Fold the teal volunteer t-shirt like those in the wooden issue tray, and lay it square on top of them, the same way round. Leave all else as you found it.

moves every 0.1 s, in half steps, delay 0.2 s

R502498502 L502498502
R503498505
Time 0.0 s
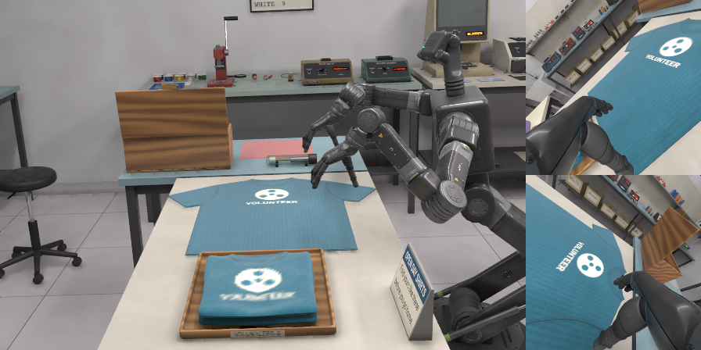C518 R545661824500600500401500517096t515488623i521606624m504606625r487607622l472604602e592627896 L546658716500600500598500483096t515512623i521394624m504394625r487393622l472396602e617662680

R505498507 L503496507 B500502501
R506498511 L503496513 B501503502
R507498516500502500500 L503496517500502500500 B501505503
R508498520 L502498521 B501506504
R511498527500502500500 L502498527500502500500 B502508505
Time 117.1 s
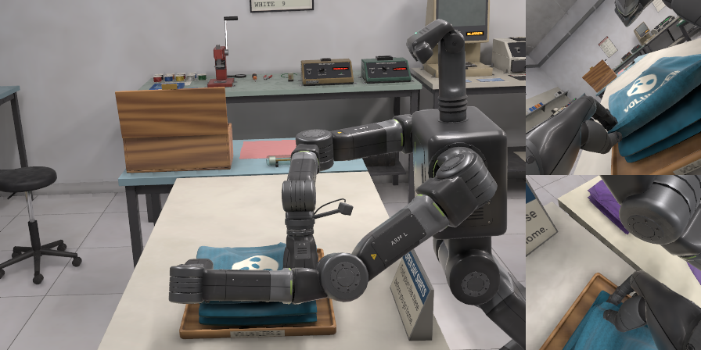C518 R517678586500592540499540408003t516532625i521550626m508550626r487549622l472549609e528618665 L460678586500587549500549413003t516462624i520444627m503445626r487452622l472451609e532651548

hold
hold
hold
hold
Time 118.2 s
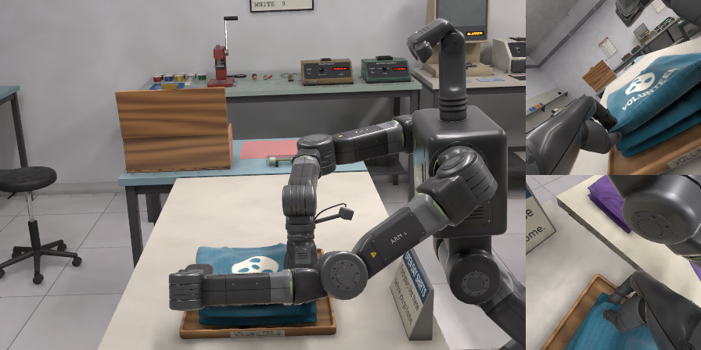C518 R517680584500591541499541409003t516532625i521550626m508550626r487549622l472549609e529620663 L460680585501587550499550413003t516462624i520444627m503445626r487452622l472451609e531650549

hold
hold
hold
R502498502
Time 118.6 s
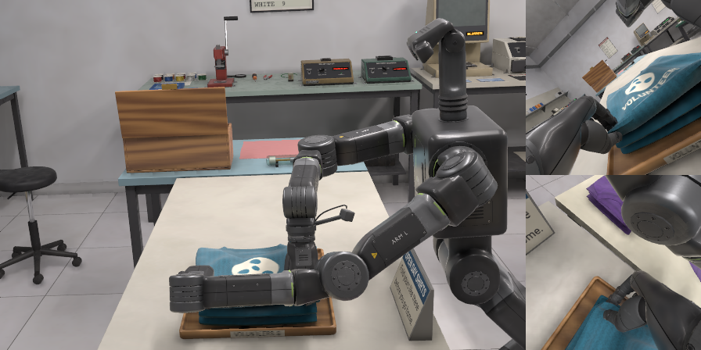C518 R517680583500591541499541409003t516532625i521550626m508550626r487549622l472549609e530620661 L460680583501587550499550413003t516462624i520444627m503445626r487452622l472451609e532650548

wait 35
Rt504538483 Lm501512494
Rt502526490i499491496m496496497r500506501l498507501 Lt502478490i500513494m501503497r499493501l498493501
Rt500502498i500512501m496514500r499517501l497519502 Lt500503498i501492499m501489499r499480501l498478502
Rt499484500i500528501m497527500r499525500l500525501 Lt499521500i501480499m501476500r499472500l500471500
Rt500478500i499527499m499524500r500524499l501521500 Lt499526500i500477499m500479499r500479500
Rt500479500i499521498m499514498r502514499 Lt499524501i500482499m500485500r502490499
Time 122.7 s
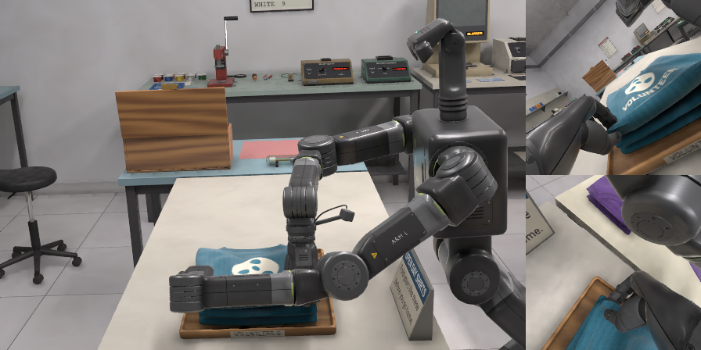C518 R518680583500591541499541409005t515533624i522553626m505554626r487555623l470556611e530620661 L460680583501587550499550413005t516462624i521442626m504441626r486445623l470444611e531650548

Rt500492500i500508499m499507499r502508499l502508498 Lt500510500i500493499m500495499r501493499l501494499
Rt500499500i500501500m500503499l501506499 Lt500502500i500499500m500499500
Rt500502500r500502500 Lt500498500
Ll500499500
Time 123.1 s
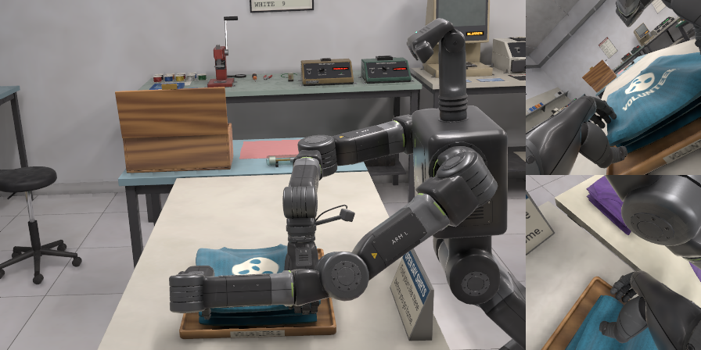C518 R518680583500591541499541409052t515512624i521581625m504578625r488579622l472579610e530620661 L460680583501587550500550413053t515488624i521420625m504420625r487423622l472420609e532650548

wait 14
R502496502 L502496502
R504488500498500500500 L502492496
R504478496494500501500 L503488490
R503466494492500501500 L502482482
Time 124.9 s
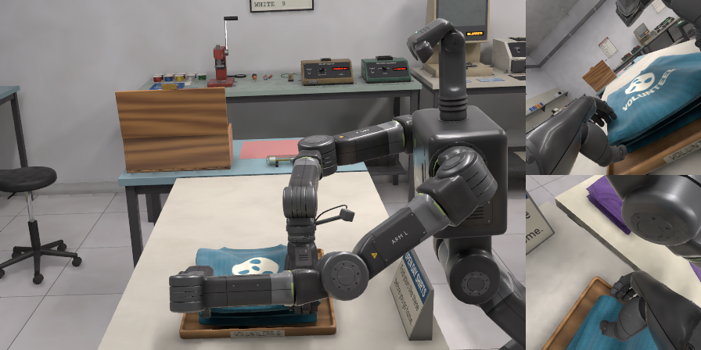C518 R518680583500591541499541409050t515514624i521579625m504579625r488580622l472582610e530620661 L460680583501587550500550413050t515486624i521420625m504420625r487420622l472418609e531650548

R506454495490500501500 L502478478498500500500
R508442501486500499500 L502470474496500500500
R511434511480502500500 L503466472494500501500
R514430523478502500500e485470560 L504462476492500501500
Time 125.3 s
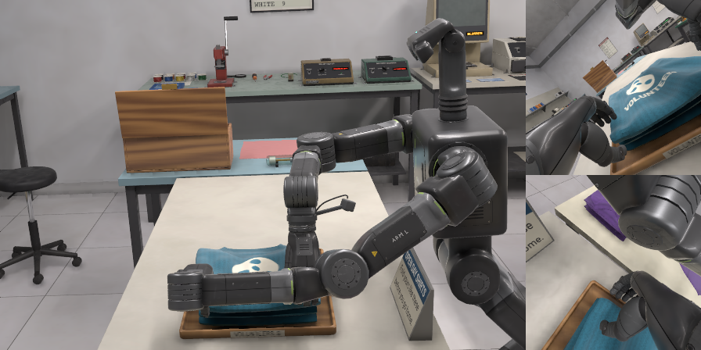C518 R518674581500593537499537407050t515514624i521579625m504579625r488580622l472582610e529618663 L460677580501587550499550413050t515486624i521420625m504420625r487420622l472418609e531648546

R517432535478502502500e487456574 L504460482492498501500
R520438542480504502500e491460575 L507458485490496501500
R522444544482506500500e497488573 L509454485490496501500
R520456544486506499500 L511456487490496501500
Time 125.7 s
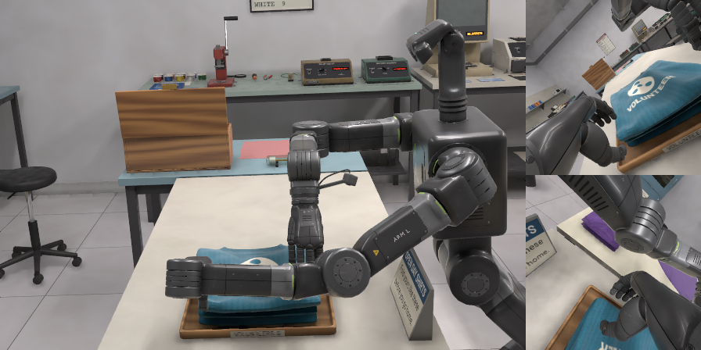C518 R520662584500597523498523403050t515514624i521579625m504579625r488580622l472582610e526613674 L460671574500589545500545411050t515486624i521420625m504420625r487420622l472418609e531646543

R518464547490506499500 L511456489490494499500
R517470549492506501500 L511460489490492499500
R517468551492506501500 L511460489490492499500
R517470555492508501500 L513462487490494501500
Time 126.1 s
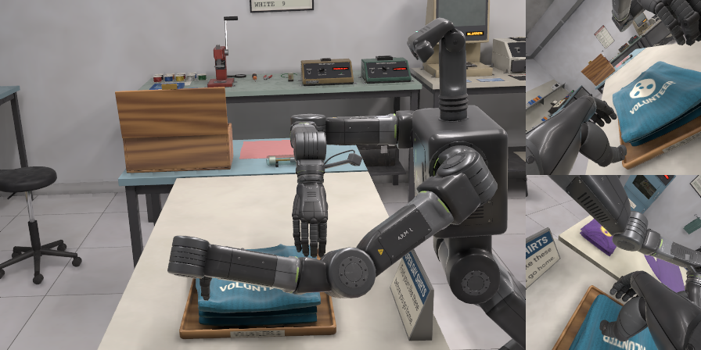C518 R524653592500599513494513401050t515514624i521579625m504579625r488580622l472582610e525611688 L462663571499592539503539408050t515486624i521420625m504420625r487420622l472418609e533645540

R517472559494508501500 L515464489490494499500
R518472563494510501500 L517466486492492499500
R518474565494510499500 L519468486492490499500e514498473
R516476569496512498500 L523470484492490499500
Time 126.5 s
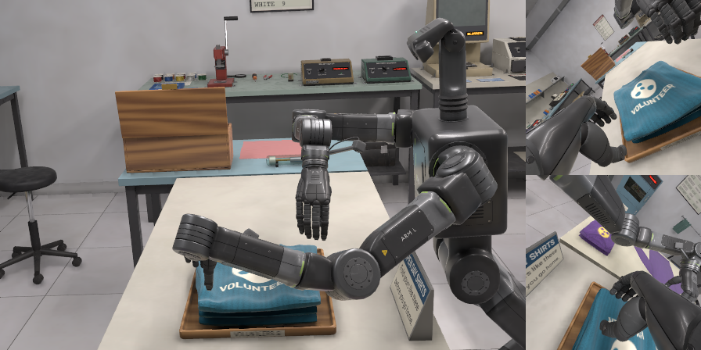C518 R526647603500600507489507401050t515514624i521579625m504579625r488580622l472582610e527610701 L464656568497595532507532406050t515486624i521420625m504420625r487420622l472418609e534644536

R517478571496514500500e527488572 L525470486492490499500
R517478575496514500500 L527468485494490499500
R517480579496514500500 L527470485494490501500
R518484583498514500500 L529472485494488499500
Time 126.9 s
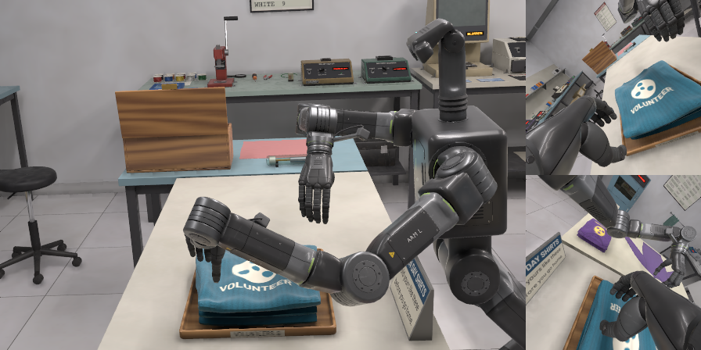C518 R529642617500600503480503402050t515514624i521579625m504579625r488580622l472582610e531609715 L468650564496597526515526405050t515486624i521420625m504420625r487420622l472418609e537644531

R516486585498516500500 L531474485494488499500
R516488589498518500500 L533474485494486499500e525498466
R516490589498518500500 L535476485494486499500e530490457
R516492583500516500500 L533480487494488499500e529490461
